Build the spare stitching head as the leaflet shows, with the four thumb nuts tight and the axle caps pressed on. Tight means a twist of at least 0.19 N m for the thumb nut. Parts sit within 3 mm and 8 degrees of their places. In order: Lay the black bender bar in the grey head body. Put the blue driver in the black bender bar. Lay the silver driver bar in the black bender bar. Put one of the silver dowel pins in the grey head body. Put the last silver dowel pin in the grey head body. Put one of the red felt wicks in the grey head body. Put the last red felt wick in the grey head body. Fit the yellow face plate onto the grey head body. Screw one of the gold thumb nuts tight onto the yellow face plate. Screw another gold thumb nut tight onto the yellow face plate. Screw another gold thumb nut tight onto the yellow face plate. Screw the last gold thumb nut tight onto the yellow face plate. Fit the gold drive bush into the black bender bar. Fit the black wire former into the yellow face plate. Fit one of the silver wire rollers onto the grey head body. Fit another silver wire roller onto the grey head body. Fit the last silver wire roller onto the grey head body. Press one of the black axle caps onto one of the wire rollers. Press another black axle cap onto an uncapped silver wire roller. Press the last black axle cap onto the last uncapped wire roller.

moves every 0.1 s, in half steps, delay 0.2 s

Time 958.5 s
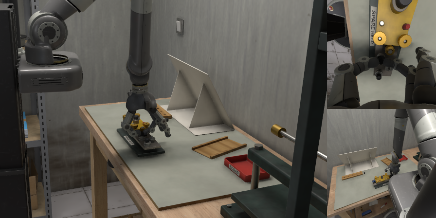C519 R486660638505600504590494543008t500482657i530599675m500513659r470595676e474494634

hold
Rt500505498i500501499m500491496r500502499
R500504500t500508496i500502498m500485492r500504498
R500506500t500511495i500501499m500482490r500502499
R500508500i500498501
Ri500495502m500481489r500498501
R499508502
hold
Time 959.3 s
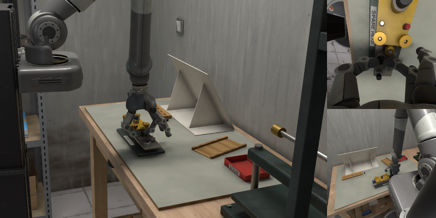C519 R486661638505600504590494543008t500483657i530599675m500514659r470597675e475494634

hold
R499510502
hold
hold
hold
R499508502
hold
R499510502
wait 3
R500502500t500510495i500499500m500482490r500499501
R499504502t500508497m500484492
R499502502m500486492
